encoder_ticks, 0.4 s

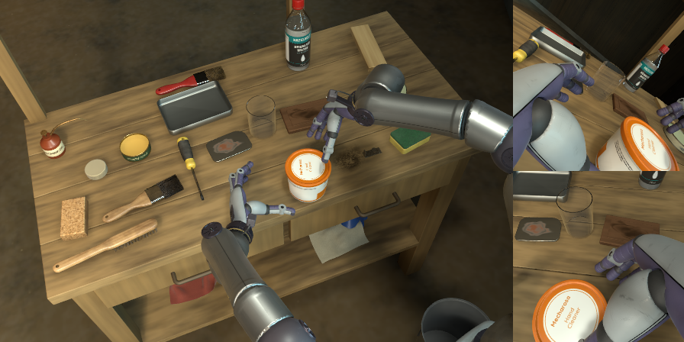R joints -4 27 81 -21 46 64, 615 -275 144, 6 56 -83, 71 -61 -36, 103, tips 16 -8 137, 28 112 138, 5 112 138, -17 111 134. L joints -14 58 61 73 39 -29, 649 -126 97, -20 -93 -32, -98 21 0, 106, tips 16 30 124, 31 -134 124, 6 -136 123, -20 -136 120. Camera 172 389 1143, 42 -41 -81, -76 -65 -7
2005,2351,2972,1814,2571,2777,103,16,-8,137,28,112,138,5,112,138,-17,111,134,1892,2705,2743,2874,2491,1718,106,16,30,124,31,-134,124,6,-136,123,-20,-136,120

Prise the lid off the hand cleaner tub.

2007,2355,2972,1814,2565,2780,97,16,-7,137,28,110,138,5,108,138,-17,110,134,1893,2712,2739,2888,2492,1712,106,17,26,126,30,-131,125,5,-133,125,-20,-136,120
